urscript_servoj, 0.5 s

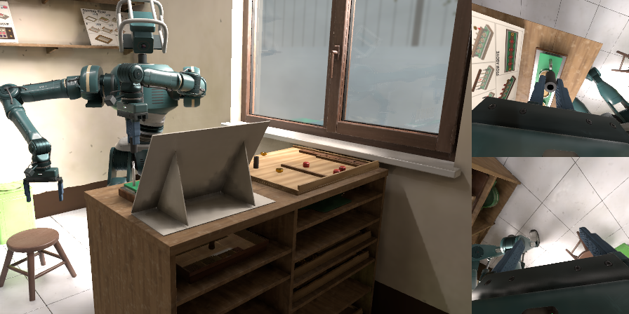R joints 45 83 -87 118 -118 56 -137, 281 -381 683, 0 0 -100, 0 -100 0, 110. L joints 96 -4 -83 38 -91 99 -13, 589 6 979, -1 0 -100, -82 -58 1, 21. Torso joints 330. Base. Camera 1866 144 1244, -96 14 -25, 15 99 2
servoj([0.7832, 1.4515, -1.5268, 2.0566, -2.0568, 0.9832, -2.3882]) # right
rq_move(0) # right
servoj([1.6798, -0.0634, -1.4522, 0.6632, -1.5858, 1.7292, -0.2210]) # left
rq_move(207) # left
set_torso([0.330])
set_base([0.000, 0.000, 0.0000])

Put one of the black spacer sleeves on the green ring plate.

servoj([0.7831, 1.4519, -1.5269, 2.0564, -2.0561, 0.9822, -2.3890]) # right
servoj([1.6453, -0.0768, -1.4671, 0.6485, -1.6016, 1.6886, -0.2263]) # left
rq_move(222) # left
